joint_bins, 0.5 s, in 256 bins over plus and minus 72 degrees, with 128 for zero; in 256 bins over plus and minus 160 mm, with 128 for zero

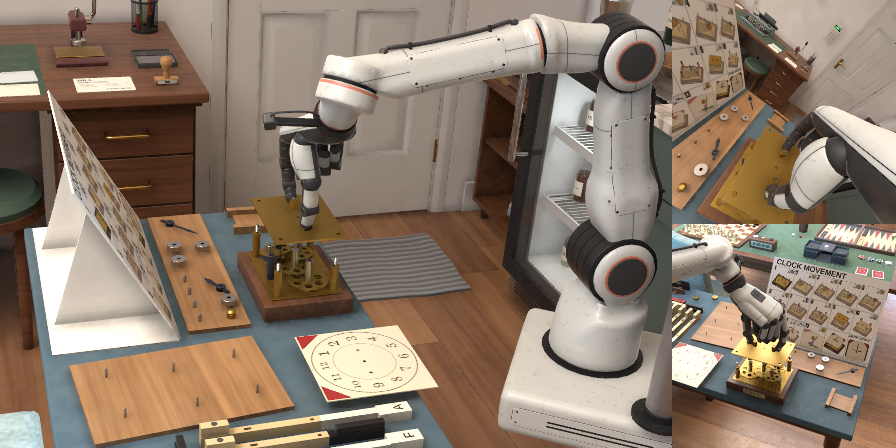R joints -30 2 100 -67 92 66, 559 132 162, 2 -3 -100, 59 -81 3, 44, tips 21 21 177, 21 110 178, 9 64 89, -14 60 80, -31 60 72. Torso joints 345. Base. Camera 70 1614 913, 25 -86 -45, -95 -31 7

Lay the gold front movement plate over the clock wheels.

128 129 129 128 126 129 54 128 128 128 128 128 128 128 128 128 128 128 128 128 128 128 128 128 128 128
